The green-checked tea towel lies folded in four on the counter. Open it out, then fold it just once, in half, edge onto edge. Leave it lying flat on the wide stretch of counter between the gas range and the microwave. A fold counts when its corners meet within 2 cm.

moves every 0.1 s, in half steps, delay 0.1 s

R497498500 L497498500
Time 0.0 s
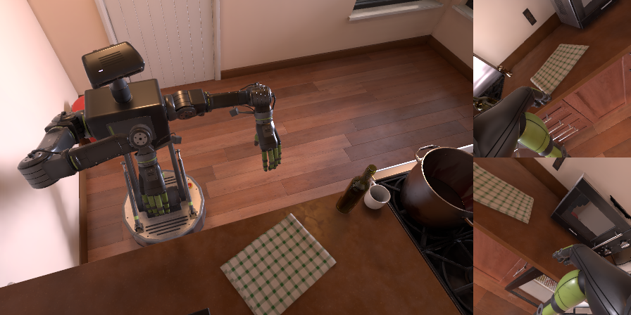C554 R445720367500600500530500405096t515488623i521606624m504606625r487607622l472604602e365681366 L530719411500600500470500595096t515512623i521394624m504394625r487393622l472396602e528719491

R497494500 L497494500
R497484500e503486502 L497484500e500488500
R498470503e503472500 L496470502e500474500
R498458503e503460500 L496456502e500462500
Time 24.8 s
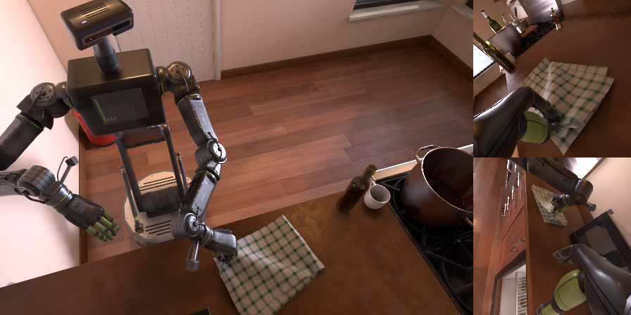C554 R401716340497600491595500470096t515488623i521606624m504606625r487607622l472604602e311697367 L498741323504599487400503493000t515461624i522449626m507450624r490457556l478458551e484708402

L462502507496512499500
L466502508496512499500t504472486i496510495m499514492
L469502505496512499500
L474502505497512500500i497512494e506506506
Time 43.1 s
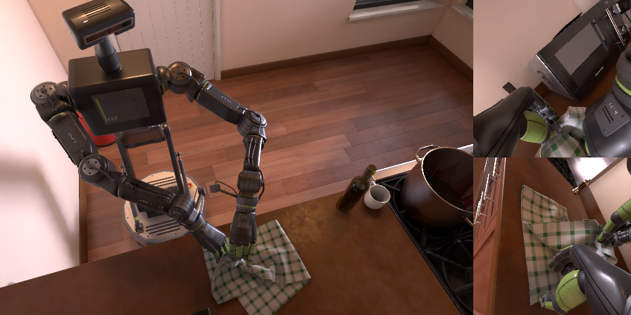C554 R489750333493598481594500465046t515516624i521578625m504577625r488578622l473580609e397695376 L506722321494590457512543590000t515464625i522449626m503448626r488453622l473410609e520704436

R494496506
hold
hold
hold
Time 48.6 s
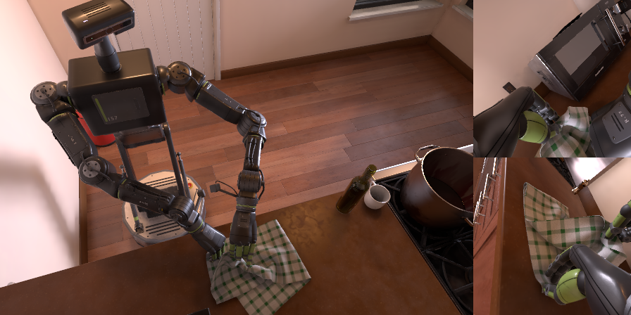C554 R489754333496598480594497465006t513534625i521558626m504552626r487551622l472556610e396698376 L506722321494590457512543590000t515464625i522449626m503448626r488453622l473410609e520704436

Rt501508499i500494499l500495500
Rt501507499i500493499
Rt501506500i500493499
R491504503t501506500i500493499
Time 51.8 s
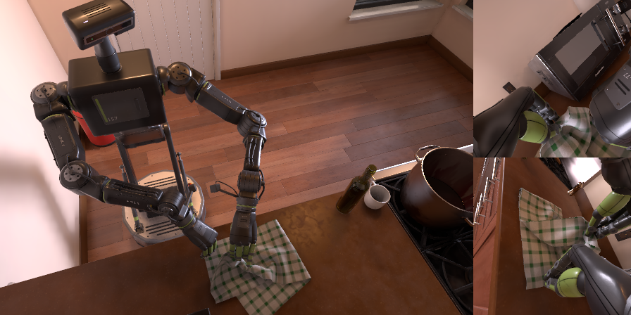C554 R482744333496598480594497465000t514542625i521548625m504550625r488550622l473553610e387694368 L506722321494590457512543590000t515464625i522449626m503448626r488453622l473410609e520704437

Rt501502499
Rt501503499
Rt501506498i500501500m500499500
R500498497i500500499
R501500493500500503500
R503500492501500504500t502505499i500501500
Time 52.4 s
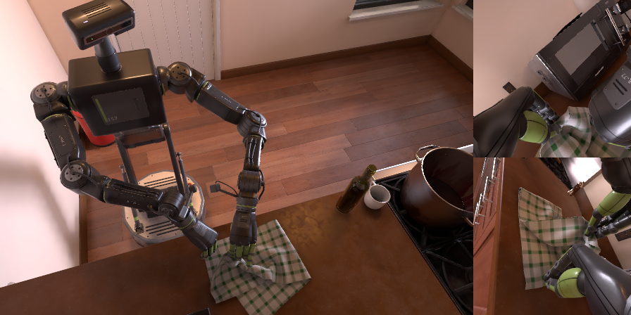C554 R483745333496598480594497465000t514542625i521547625m504550625r488550622l473553610e387694369 L506722321494590457512543590000t515464625i522449626m503448626r488453622l473410609e520704437

R503500492t502504499
R501500493500500503500
R501500493500500503500t501504499
R501500493500500503500
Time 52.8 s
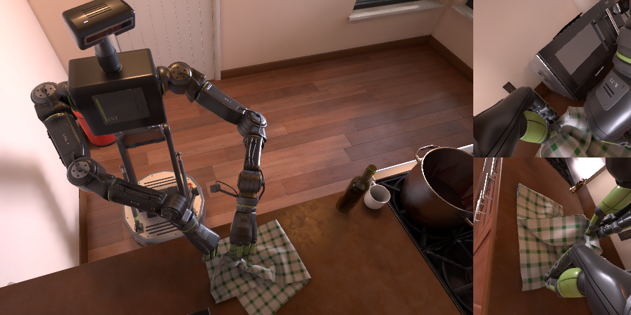C554 R484745330492598481594500465000t514542625i521547625m504550625r488550622l473553610e391693371 L506722321494590457512543590000t515464625i522449626m503448626r488453622l473410609e520704437

R501500493
R501500493501500501500t502504499
R501502493501500501500
R500502494500500503500
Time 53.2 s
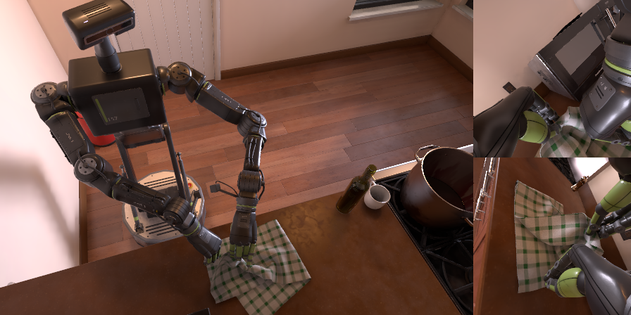C554 R485746328491598482594502465000t514542625i521547625m504550625r488550622l473553610e396692374 L506722321494590457512543590000t515464625i522449626m503448626r488453622l473410609e520704437

R499504496500500503500
R497504497500500503500e529488524
R496504499
hold
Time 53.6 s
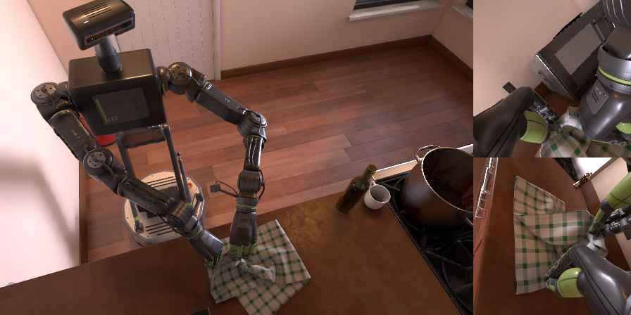C554 R486748326488598482594505465000t514542625i521547625m504550625r488550622l473553610e401691379 L506722321494590457512543590000t515464625i522449626m503448626r488453622l473410609e520704437

hold
hold
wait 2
R493496504
R491496506e499494499
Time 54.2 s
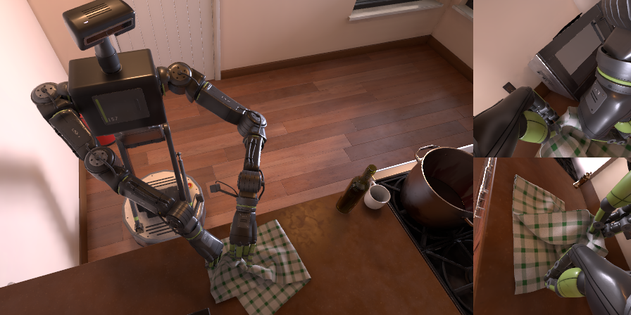C554 R486748326489598482594504465000t514542625i521547625m504550625r488550622l473553610e402690379 L506722321494590457512543590000t515464625i522449626m503448626r488453622l473410609e520705436

hold
hold
hold
hold
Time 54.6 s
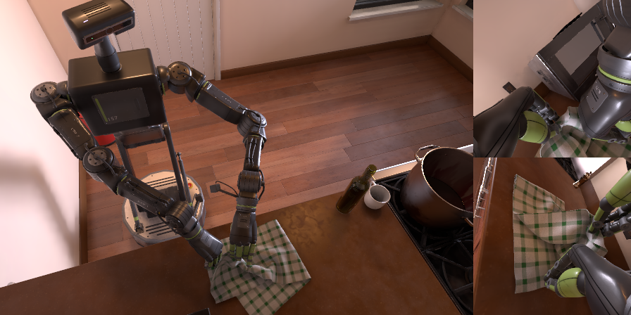C554 R485748326489598482594504465000t514542625i521547625m504550625r488550622l473553610e401690379 L506722321494590457512543590000t515464625i522449626m503448626r488453622l473410609e520704437

hold
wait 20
R494498503499500499500
R496498504496498496500
R496498504492496494500
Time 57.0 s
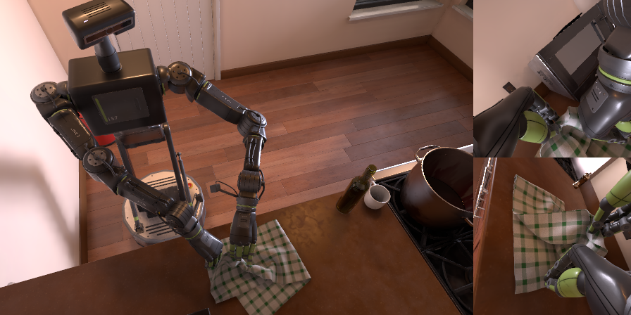C554 R486748326489598481594504465000t514542625i521548625m504550625r488550622l473553610e401690378 L506722321494590457512543590000t515464625i522449626m503448626r488453622l473410609e520704437

R494500503492496494500
R496502504493496493500
R497504503494496494500
R497506503494496494500
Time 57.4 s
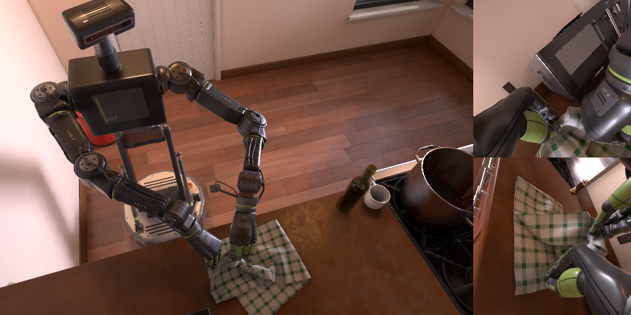C554 R486749326494597475595497468000t514542625i521548625m504550625r488550622l473553610e396691374 L506722321494590457512543590000t515464625i522449626m503448626r488453622l473410609e520704437

R499506504496496496500
R496506504497498497500
R496506501497498497500
R496508501
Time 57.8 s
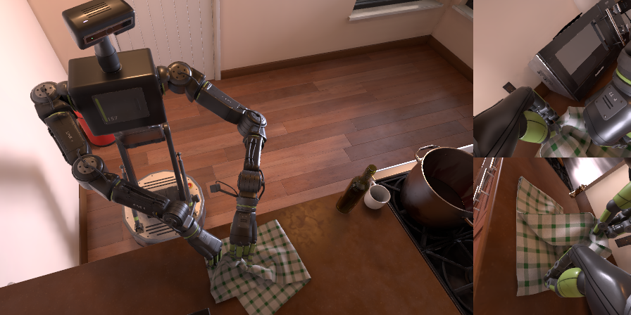C554 R486751326498596473595494470000t514542625i521548625m504550625r488550622l473553610e394692373 L506722321494590457512543590000t515464625i522449626m503448626r488453622l473410609e520704437

R497510503
R497510506
R496508504
R496508501
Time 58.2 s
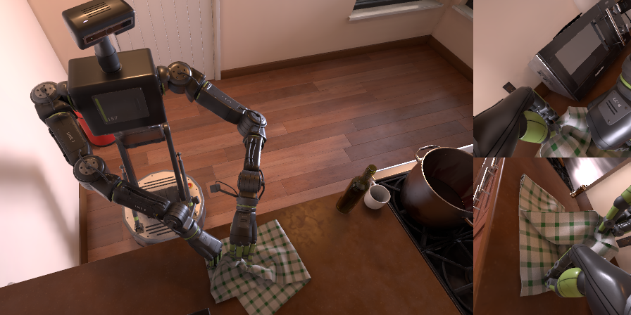C554 R487753326498596472595493471000t514542625i521548625m504550625r488550622l473553610e394694373 L506722321494590457512543590000t515464625i522449626m503448626r488453622l473410609e520704437

R496508501t502515496i500494498m500494499r500496500l500496500
R494496503
hold
hold
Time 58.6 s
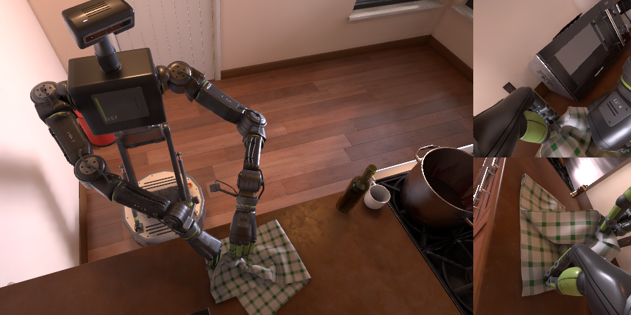C554 R486753326498596472595493471000t514544625i522547625m503549626r487547622l473550610e394695374 L506722321494590457512543590000t515464625i522449626m503448626r488453622l473410609e520704437

hold
hold
hold
Rt502508498i499497499m501496498
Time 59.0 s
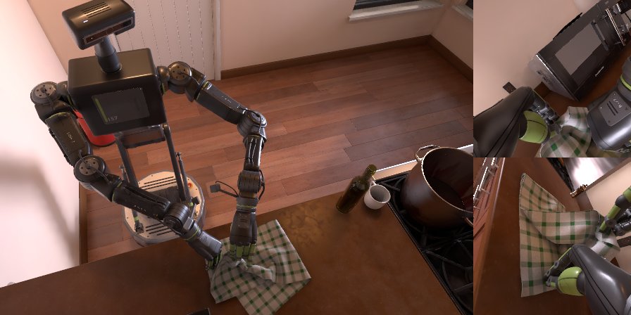C554 R487754326498596472595493471000t514544625i522547625m503549626r488547622l473549610e394694374 L506722321494590457512543590000t515464625i522449626m503448626r488453622l473410609e520704437

R496498501t502507498
R494500506
R493500515
R488502523
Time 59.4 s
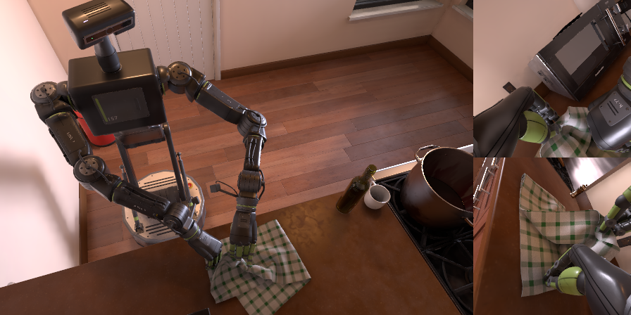C554 R486754326498596472595493471000t514544625i522548625m504549627r488547622l473549610e394694373 L506722321494590457512543590000t515464625i522449626m503448626r488453622l473410609e520704437

R488500525t502509497i499496498
R488500525t502510497i499495498m500495498
R490500527t502511497
R488500525t502512496i499494497
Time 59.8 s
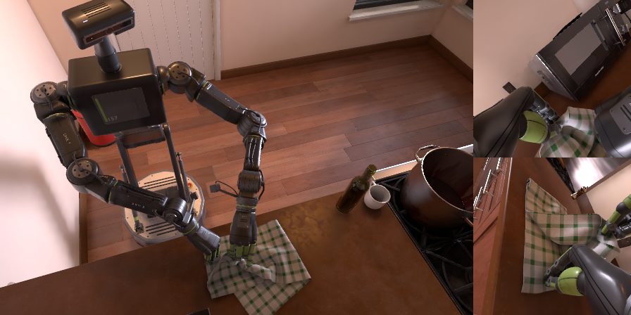C554 R485754331498596472595493471000t514544625i521548625m503549627r488547622l473549610e390694371 L506722321494590457512543590000t515464625i522449626m503448626r488453622l473410609e520704437

R488500525t502513495i499493497m501495497
R488500525
R488500525
R490500527t502512496
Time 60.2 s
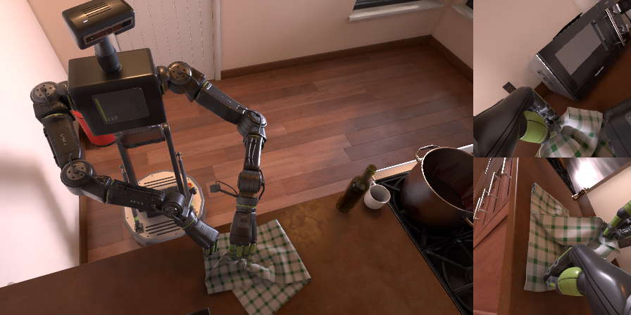C554 R483754336498596472595493471000t514545625i521548625m504549626r488547622l473549610e387694368 L506722321494590457512543590000t515464625i522449626m503448626r488453622l473410609e520704437

R490500527
R490500524
R490500524
R490502524
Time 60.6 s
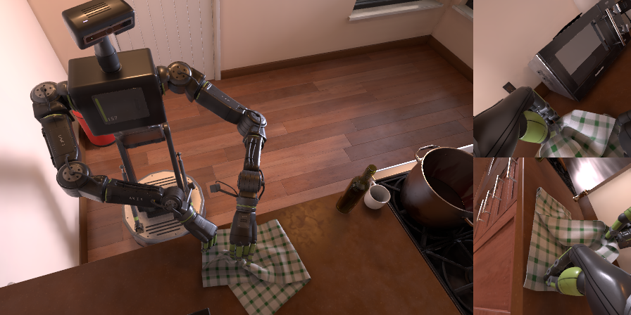C554 R482754341498596472595493471000t514545625i521548625m504549626r488547622l473549610e384694367 L506722321494590457512543590000t515464625i522449626m503448626r488453622l473410609e520704437

R490500524
R488500525
R488502525
R490502524
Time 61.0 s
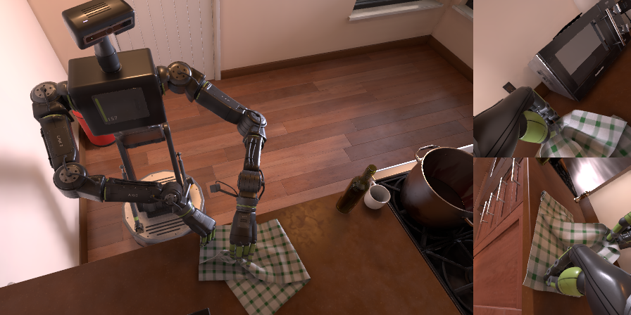C554 R480754345498596472595493471000t514545625i521548625m504549626r488547622l473549610e382694366 L506722321494590457512543590000t515464625i522449626m503448626r488453622l473410609e520704437

R490500524
R490500521
hold
R497500506
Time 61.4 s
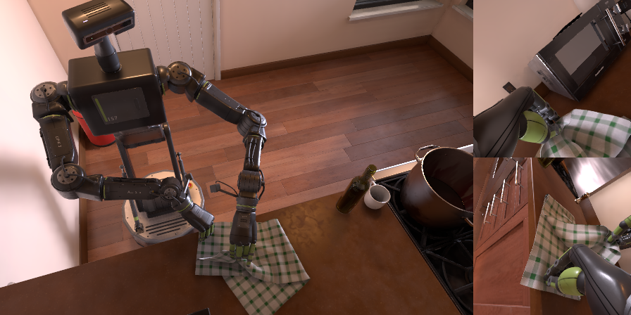C554 R479754349498596472595493471000t514545625i521548625m504549626r488547622l473549610e380694365 L506722321494590457512543590000t515464625i522449626m503448626r488453622l473410609e520704437

hold
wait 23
R497492503500502497500
R496482504499502493500e493510499
R494478503497502491500
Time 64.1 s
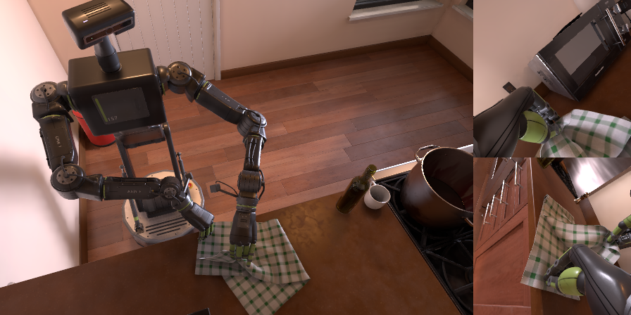C554 R479753350499596472595492470000t514545625i521548625m504549626r488547622l473549610e380694365 L506722321494590457512543590000t515464625i522449626m503448626r488453622l473410609e520704437

R493478504499504490500e486516497
R491480506499504487500
R491484508499504484500t501499500i500502501m500501499r500504500l500502500
R489484511497506480500t501498500l500504500
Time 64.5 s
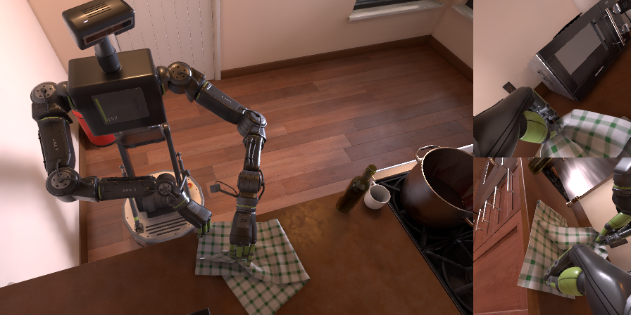C554 R478749351507595471593484468000t514545625i522548625m504549626r488547622l473549610e376698364 L506722321494590457512543590000t515464625i522449626m503448626r488453622l473410609e520704437

R487486515497508477500
R484488518496508476500t501501499
R484490518495508474500t501503499i499499499
R484494521496506473500t501504499i499498499
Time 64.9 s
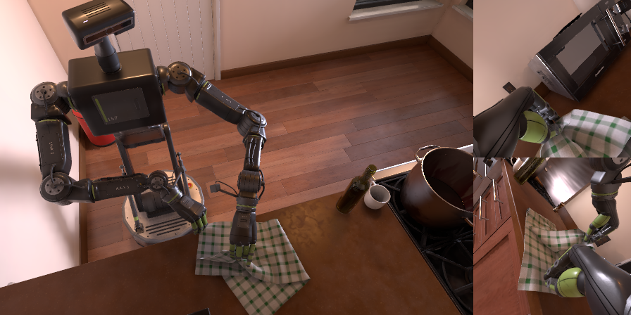C554 R476746354521592467587467464000t514543625i522550626m504551626r488550622l473553610e369703363 L506722321494590457512543590000t515464625i522449626m503448626r488453622l473410609e520704437

R486500522496506473500m501499499
R486502522493508473500t502503499
R486502525490508470500t502503499i500501500
R484504527490508470500t502504499
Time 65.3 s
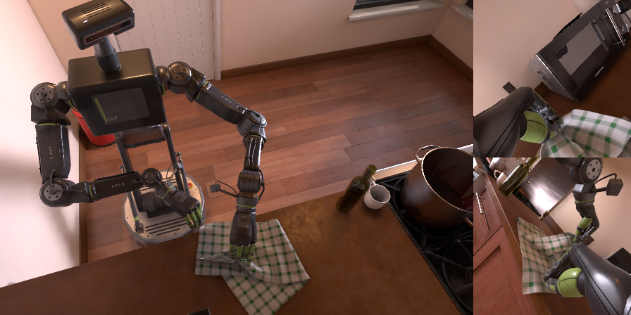C554 R474746358538585462576448461000t514542625i521548625m504551625r488550622l473553610e362715366 L506722321494590457512543590000t515464625i522449626m503448626r488453622l473410609e520704437

R484504530490508470500t502505499i500500499e476560535
R486506528489508469500
R487508527488506470500i500501500
R488508523488506473500t502503499
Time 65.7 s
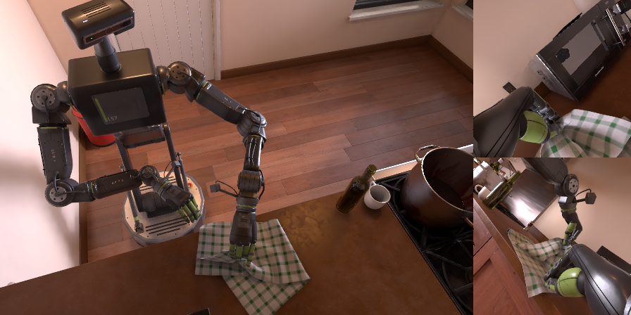C554 R472747364553571454560430461000t514542625i521548625m504551625r488550622l473553610e357729374 L506722321494590457512543590000t515464625i522449626m503448626r488453622l473410609e520704437

R491510520489506474500
R494512517488506476500t502504499e498534535
R496514516486506477500
R497520514487506479500
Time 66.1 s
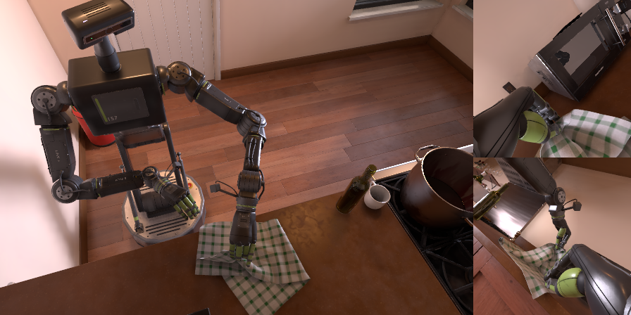C554 R471749367563555445544417466000t514542625i521548625m504551625r488550622l473553610e354738383 L506722321494590457512543590000t515464625i522449626m503448626r488453622l473410609e520704436

R498524516487504481500
R500526514487504481500
R501526510489504483500
R501516507493502490500
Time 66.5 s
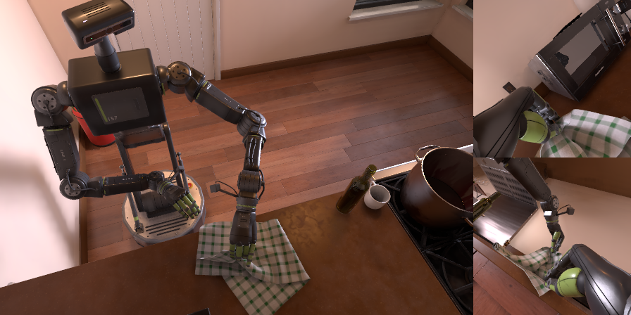C554 R471754370568541439530409472000t514542625i521548625m504551625r488550622l473553610e356743390 L506722321494590457512543590000t515464625i522449626m503448626r488453622l473410609e520704436

hold
R497498500
hold
hold
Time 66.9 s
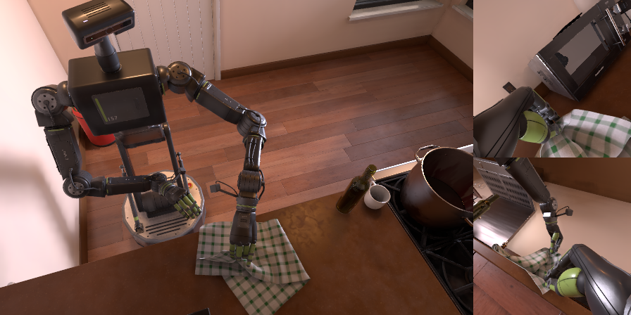C554 R471755370569538438527407474000t514542625i521548625m504551625r488550622l473553610e357745392 L506722321494590457512543590000t515464625i522449626m503448626r488453622l473410609e520704436

hold
hold
R501498499
hold
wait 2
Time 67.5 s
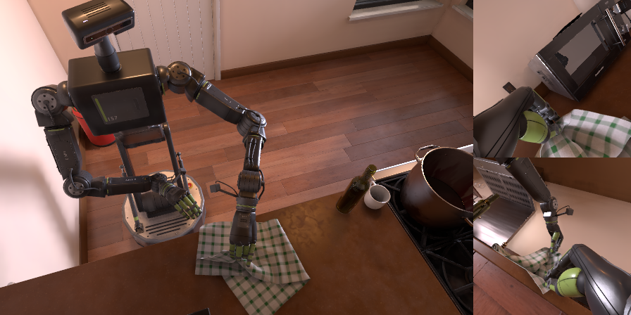C554 R472755370568538438528407474000t514542625i521548625m504551625r488550622l473553610e358744392 L506722321494590457512543590000t515464625i522449626m503448626r488453622l473410609e520704436

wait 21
R494502500t502503499i501505502m500501500r500502500l499501500
R492506497t501490501i501513503m499512502r500509501l497512502
R492508494t501473501i501527503m499529502r499527502l497526502
R494506494t501468501i500537500m500531501r500536500l500532499
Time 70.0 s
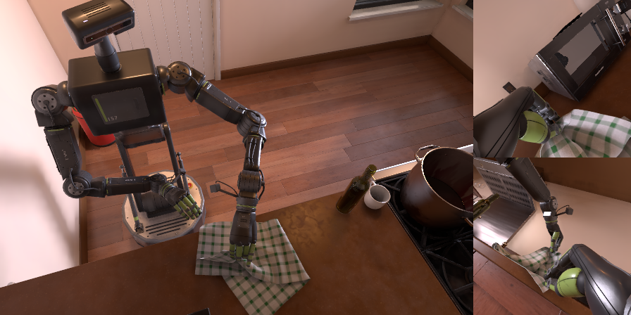C554 R471756369569538438528407474000t514541625i521552626m504554626r487554622l471557610e357744392 L506722321494590457512543590000t515464625i522449626m503448626r488453622l473410609e520704436

R496504496497500500500t500471499i499528499m500526498l503521497
R499502496t500483498i499512497r501513498l502513496
R500502494i500507498r500505499l501507498
R503500492
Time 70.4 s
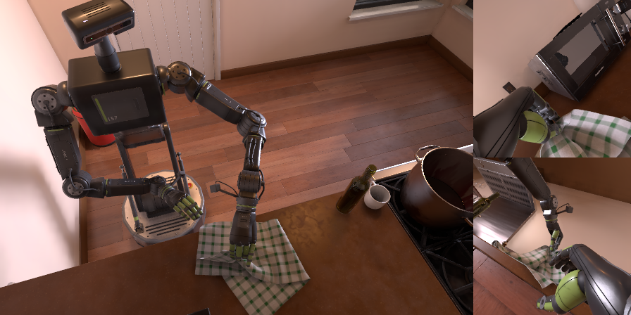C554 R471758368568537437528407475066t515506625i521586627m504589626r487589622l472588609e357744391 L506722321494590457512543590000t515464625i522449626m503448626r488453622l473410609e520704436

R506498489i500504499
R509498486
R510498485
R513496482
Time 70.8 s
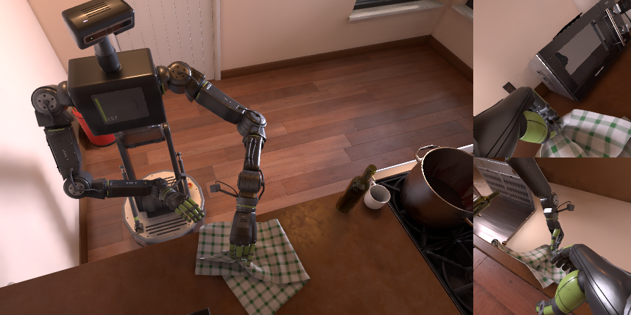C554 R473758365568537437528407475072t515503624i521590626m504590625r487591622l472593608e359744391 L506722321494590457512543590000t515464625i522449626m503448626r488453622l473410609e520704436

R516496479
R517498478
R520498475
R521498476
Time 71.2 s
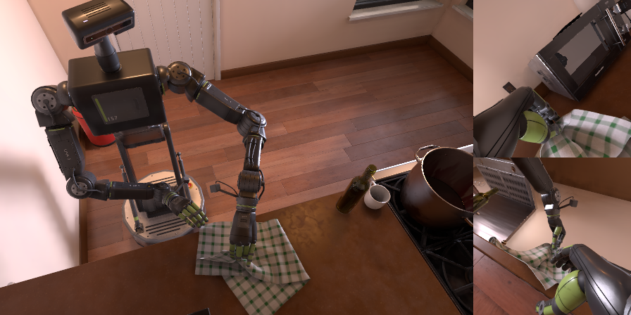C554 R476758360568537437528407475073t515503624i521591625m504590625r487591622l472593608e363742390 L506722321494590457512543590000t515464625i522449626m503448626r488453622l473410609e520704436

R511498486
hold
hold
hold
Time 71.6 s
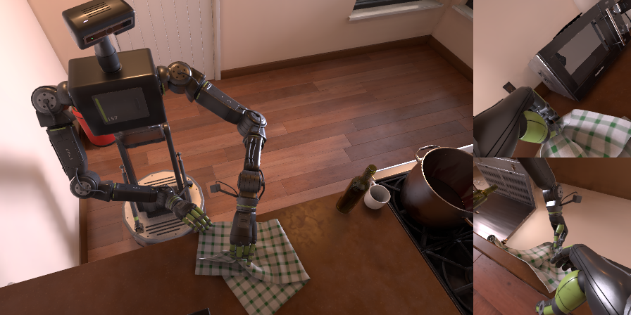C554 R480758357568537437528407475073t515503624i521591625m504590625r487591622l472593608e366741390 L506722321494590457512543590000t515464625i522449626m503448626r488453622l473410609e520704436

hold
R499496501t500505500i500496500m500495500r500496500l501496501
Ri500495500e506494494
R500494500t500505500i500495500m500495500r500496500l500494501
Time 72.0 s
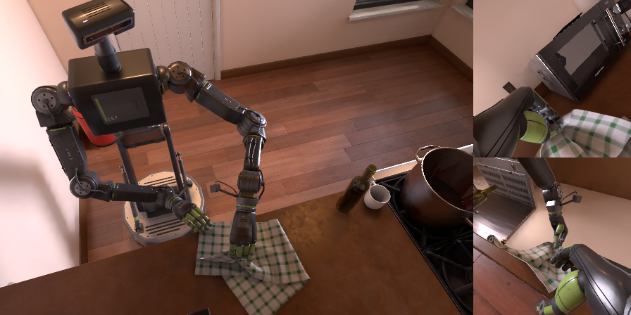C554 R480758357568537437528407475068t515505624i521588625m504588625r487589622l473590609e366741390 L506722321494590457512543590000t515464625i522449626m503448626r488453622l473410609e520704436

R500494500t500505500i500495500m500495500r500496500l500494500
R499494501t500505500i500495500m500495500r500496500l500495500
Rt500504500i500495500m500495500r500495500l500496500
R499494501t500504500i500495500m500495500r500495500l500495500
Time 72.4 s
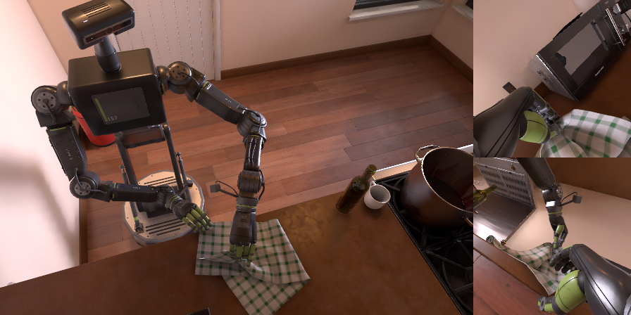C554 R480757357568537437528407475055t515511624i521582625m504581625r487584622l473583609e367740389 L506722321494590457512543590000t515464625i522449626m503448626r488453622l473410609e520704436

R499494501t500504500i500495500m500495500r500495500l500495500
R499492501t500504500i500495500m500495500r500495500l500496500
Rt500504500i500495500m500495500r500495500l500495500
R497494500t500504500i500495500m500495500r500494500l500495500
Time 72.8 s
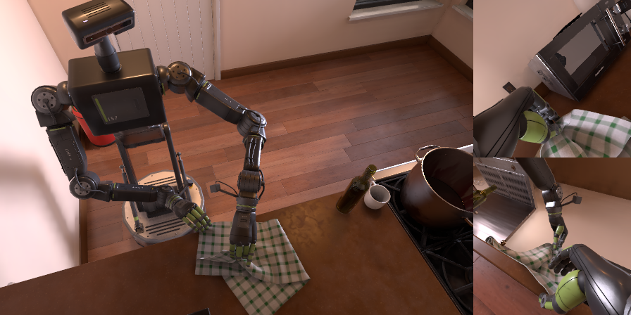C554 R480756357568537437528407475044t515516624i521575625m504575625r487577622l473577609e367740388 L506722321494590457512543590000t515464625i522449626m503448626r488453622l473410609e520704436

R499494501t500504500i500495500m500495500r500494500l500495500
R499492501t500504500i500495500m500495500r500494500l500495500
R499492501t500504500i500495500m500495500r500494500l500495500
Rt500505500i500495500m500495500r500494500l500495500
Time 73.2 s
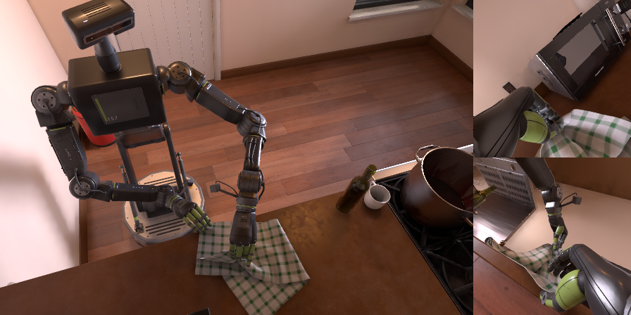C554 R480755357568537437528407475033t515521624i521569625m504569625r487569622l473570609e367740388 L506722321494590457512543590000t515464625i522449626m503448626r488453622l473410609e520704436

Rt500505500i500495500m500495500r500494500l500495500
Rt500505500i500494500m500495500r500494500l500495500
Rt500505500i500494500m500495500r500494500l500495500
Rt500505500i500494500m500495500r500494499l500495500
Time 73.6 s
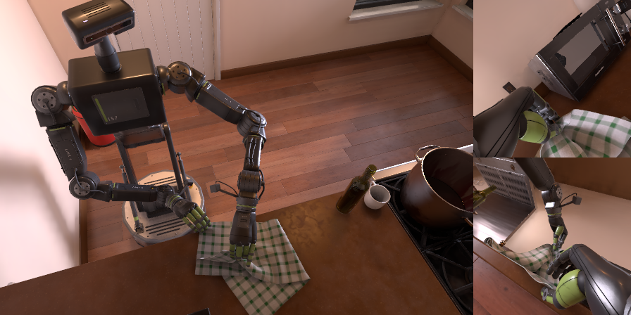C554 R480755357568537437528407475021t515526624i521562626m504562625r487562622l472564609e367740388 L506722321494590457512543590000t515464625i522449626m503448626r488453622l473410609e520704436

Rt500505500i500494500m500495500r500494499l500495500
Rt500505500i500494500m500495500r500494500l500495500
Rt500505500i500494500m500494500r500495500l500495500
Rt500505500i500494500m500494500r500495500l500494500
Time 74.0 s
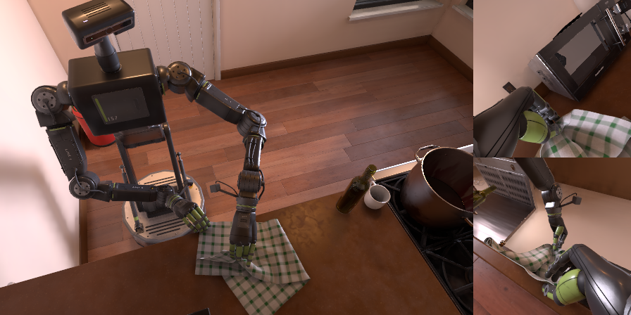C554 R480755357568537437528407475007t515533625i521555626m504556626r487554622l472557609e367740388 L506722321494590457512543590000t515464625i522449626m503448626r488453622l473410609e520704436

Rt500505500i500493499m500494500r500495500l500494500
Rt500506500m500494500r500495500l501494500
Rt500506500
Rt500507499i500497499
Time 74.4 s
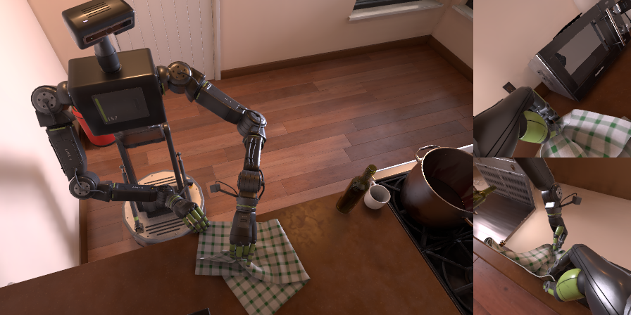C554 R480755357568537437528407475000t515537625i521550625m504549626r487548622l472550610e367740388 L506722321494590457512543590000t515464625i522449626m503448626r488453622l473410609e520704436

Rt500508499
Rt500506498i500498499m501497498
Rt501510497i499495498m501496498
Rt501514495i499492497m501495497
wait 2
R497494500497498503500 L500494503
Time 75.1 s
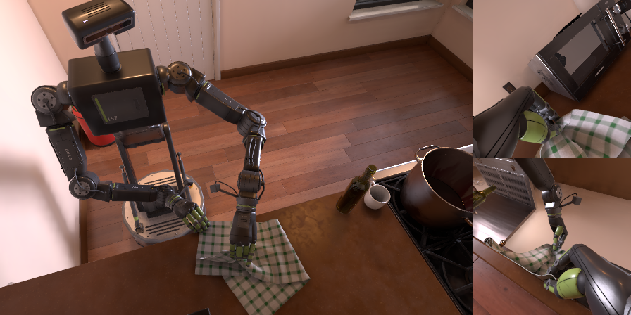C554 R480755357568537437528407475000t515539625i521551626m504549626r487547622l473548609e367740388 L506722321494590457512543590000t515464625i522449626m503448626r488453622l473410609e520704436

R497490500494498506500 L501490504499498499500
R497486497491496506500 L504488507497498500500
R497484497491496506500t501510497i499494498 L503490509497498500500
R496484496490496507500t500509497i499495498m500496498 L503490506
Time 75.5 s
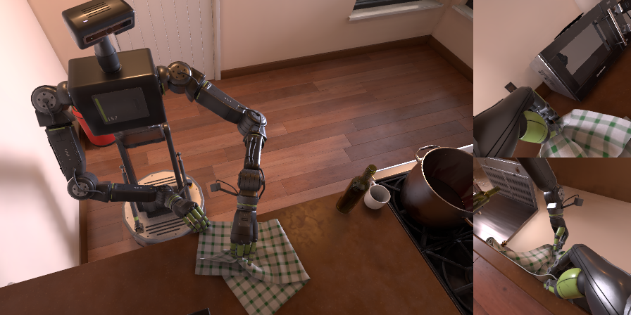C554 R480754357568537437531407479000t515539625i522550626m504549626r487547622l473548609e365739387 L507721321494590457511544589000t515464625i522449626m503448626r488453622l473410609e520704437

R497484494490496507500t501510497 L504488504499498501500
R497484497490496507500t500508498i500496499 L506488506499498501500
R497482500490496507500i500497499 L506488509497498500500
R496482499489496508500m500497499 L507486510497496500500
